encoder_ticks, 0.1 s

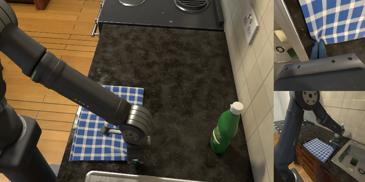R joints 100 33 89 4 59 -18, -59 -518 16, 5 1 -100, 99 11 6, 3. Camera -415 -554 790, 63 6 -77, 10 -100 1
3185,2427,3061,2088,2716,1843,3

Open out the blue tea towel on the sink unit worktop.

3183,2423,3061,2087,2719,1846,5
